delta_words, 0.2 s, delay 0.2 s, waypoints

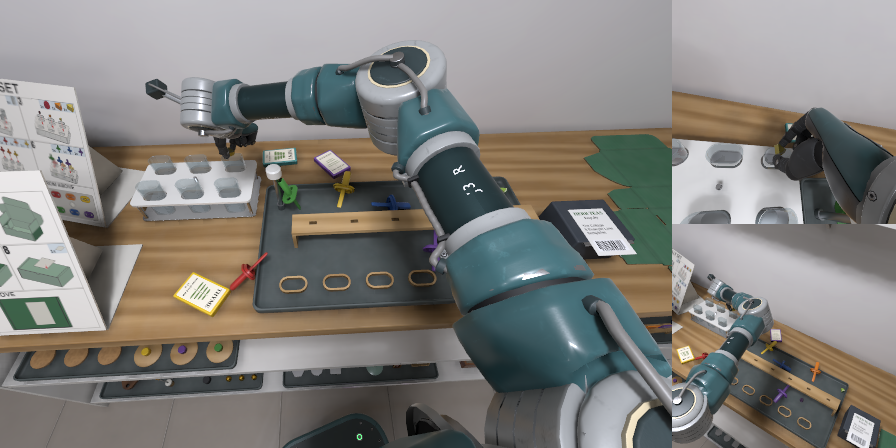R -249 450 558, -28 96 8, 29 0 96, 5, tips 15 32 124, 15 60 126, 7 44 71, -10 40 62, -21 39 56. Base. Head -21 53. Camera 1445, 0 80 60, 100 0 0

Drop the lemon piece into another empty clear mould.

R right 1 down 1 near 5 close 4t501503500i500497499m500500500r500500500l501500501 B500501500
